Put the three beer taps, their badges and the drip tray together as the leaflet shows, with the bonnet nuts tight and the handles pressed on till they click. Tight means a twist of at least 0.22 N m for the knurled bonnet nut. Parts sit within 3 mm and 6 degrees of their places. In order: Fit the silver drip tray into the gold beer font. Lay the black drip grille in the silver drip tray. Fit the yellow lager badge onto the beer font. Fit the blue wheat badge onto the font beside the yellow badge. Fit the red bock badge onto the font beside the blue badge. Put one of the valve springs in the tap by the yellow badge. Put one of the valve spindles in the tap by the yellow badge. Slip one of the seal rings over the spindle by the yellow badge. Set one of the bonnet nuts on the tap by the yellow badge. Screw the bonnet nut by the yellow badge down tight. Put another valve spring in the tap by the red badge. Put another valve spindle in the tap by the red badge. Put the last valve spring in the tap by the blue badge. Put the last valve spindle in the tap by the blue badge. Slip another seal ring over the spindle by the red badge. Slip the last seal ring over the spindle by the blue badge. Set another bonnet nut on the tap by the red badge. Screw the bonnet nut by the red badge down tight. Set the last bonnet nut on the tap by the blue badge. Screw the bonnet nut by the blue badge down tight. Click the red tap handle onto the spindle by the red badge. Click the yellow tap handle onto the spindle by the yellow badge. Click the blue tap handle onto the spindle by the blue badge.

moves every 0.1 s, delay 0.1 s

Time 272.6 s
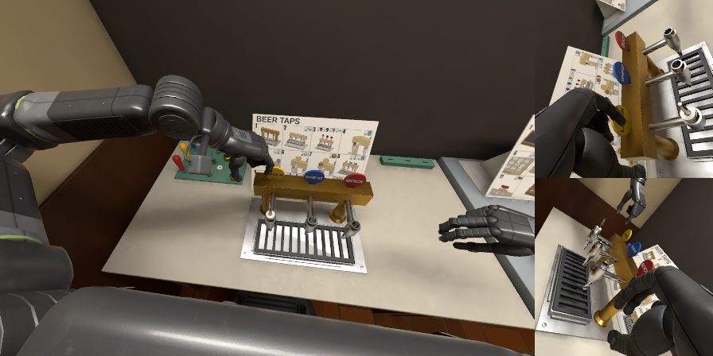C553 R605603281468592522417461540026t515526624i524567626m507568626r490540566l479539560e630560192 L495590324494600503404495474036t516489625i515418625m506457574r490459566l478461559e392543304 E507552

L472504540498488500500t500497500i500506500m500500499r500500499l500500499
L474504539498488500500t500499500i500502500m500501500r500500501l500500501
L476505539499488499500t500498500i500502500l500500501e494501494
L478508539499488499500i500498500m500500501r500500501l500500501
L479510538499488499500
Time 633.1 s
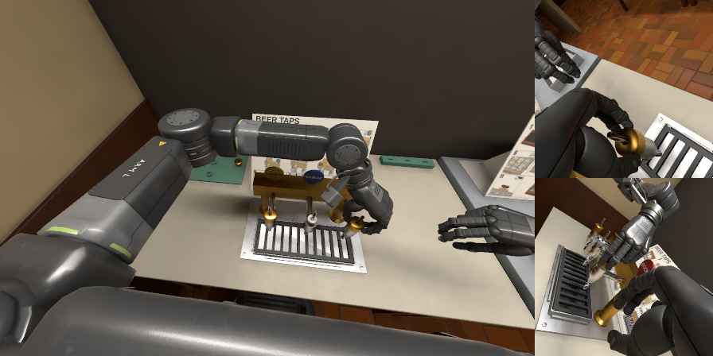C553 R604603281468592522417461540026t515526624i524567626m507568626r490540566l479539560e629561191 L562609294495600502418495556028t516475624i523432626m505433625r490457556l478458551e462561322 E507552

L498499501500506500500
Lt499471490i498519494
L499499500500503500500
L499499500500502500500
L498499500500503500500
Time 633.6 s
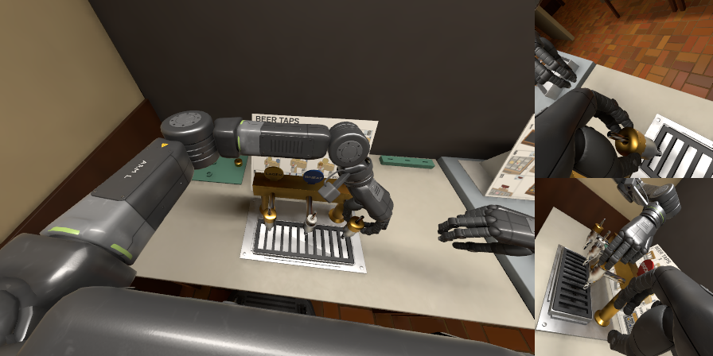C553 R604603281468592522417461540026t515526624i524567626m507568626r490540566l479539560e629561191 L562609294496600502421495562028t516475624i524432626m505433625r490457556l478458551e463562322 E507552

hold
L498500500500502500500t497471490
L498500500500502500500
L498499500500503500500
hold
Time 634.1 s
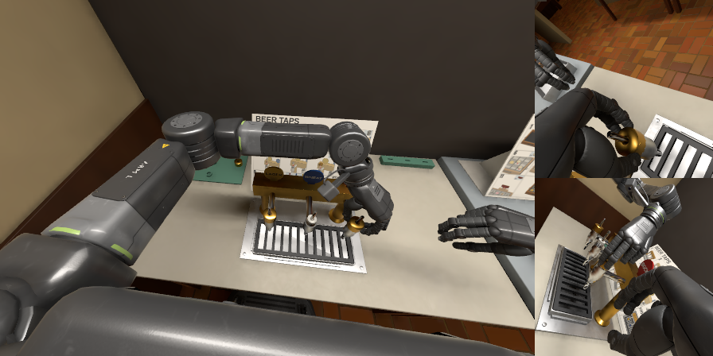C553 R604603281468592522417461540026t515526624i524567626m507568626r490540566l479539560e629561191 L562609294496600503423495564028t516475624i524432626m505433625r490457556l478458551e463562322 E507552

L498500500500503500500
hold
L498499500500503500500
hold
L499499500500502500500
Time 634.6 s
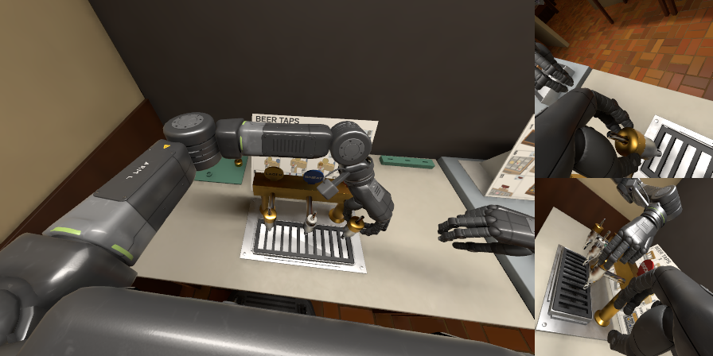C553 R604603281468592522417461540026t515526624i524567626m507568626r490540566l479539560e629561191 L562609294496600503425495566028t516475624i524432626m505433625r490457556l478458551e464562322 E507552

L499499500500502500500
L499499500500503500500t496471489m501512495
L499499500500503500500
L499499500500499500500
hold
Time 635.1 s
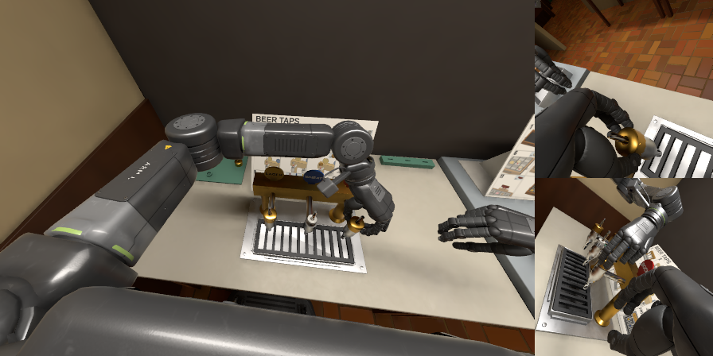C553 R604603281468592522417461540026t515526624i524567626m507568626r490540566l479539560e629561191 L562609294496600503427495568028t516475624i524432626m505433625r490457556l478458551e465563321 E507552

hold
hold
hold
L499499500500503500500
L499499501500505500500
L499499500500505500500
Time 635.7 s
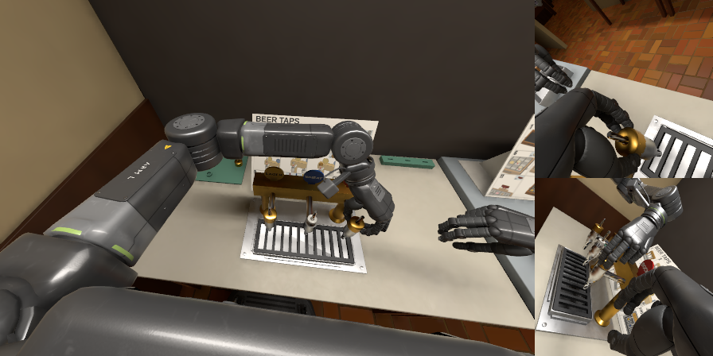C553 R604603281468592522417461540026t515526624i524567626m507568626r490540566l479539560e629561191 L562609294496600503427495568028t515475624i524432626m506433625r490457556l478458551e465563322 E507552

L499499500500505500500
L499499500500505500500
L499499500500505500500
hold
hold
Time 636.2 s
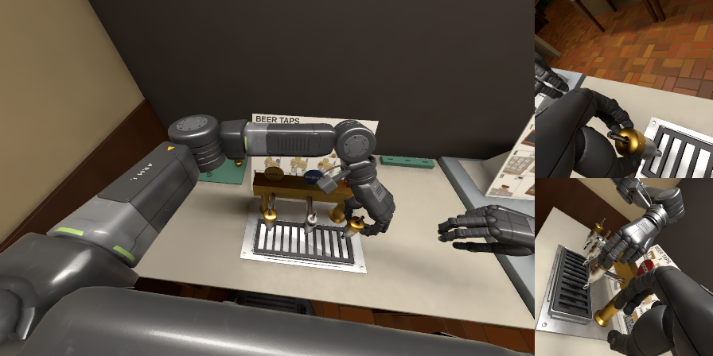C553 R604603281468592522417461540026t515526624i524567626m507568626r490540566l479539560e629561191 L562609294496600503431495572028t516475624i524432626m506433625r490457556l478458551e466563321 E507552

L498499500500502500500
Lt495471490m500512496
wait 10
Lt494471489m501512495
hold
hold
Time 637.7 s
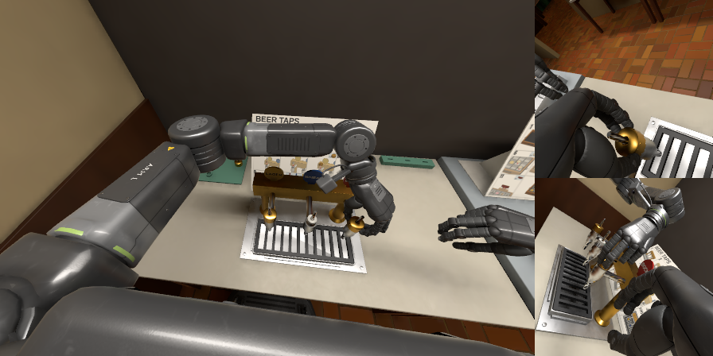C553 R604603281468592522417461540026t515526624i524567626m507568626r490540566l479539560e629561191 L562609294496600503432495573028t515475624i524432626m505433625r490457556l478458551e466563321 E507552

Lt496485496i499510498m500506498
Lt501500500i500501500m499500500
Lt500501500i500499500m500499500
Lt500501500i500499500m500499500
Lt499502500i500498500m500498500
Lt499502500i500498500m500498500
Lt499508500i500492499m501492500r500501504l501501503
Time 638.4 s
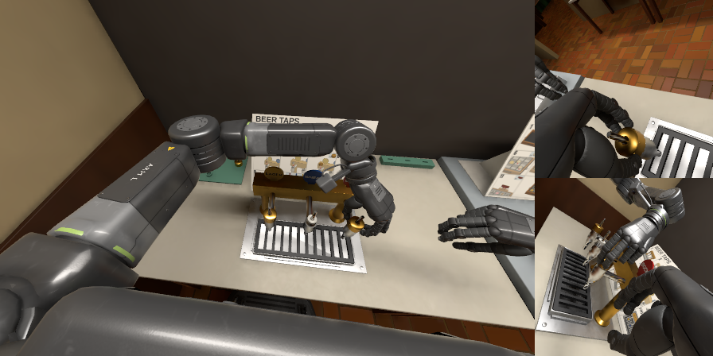C553 R604603281468592522417461540026t515526624i524567626m507568626r490540566l479539560e629561191 L562609294496600503432495574033t516478624i524429626m505430625r490457556l478458551e466563321 E507552

Lt500510500i500490499m501487500
Lt500508500m501491500r500503504l501502506
Lr500501505
Lr500501505l500500503
Lr500500504l500500502
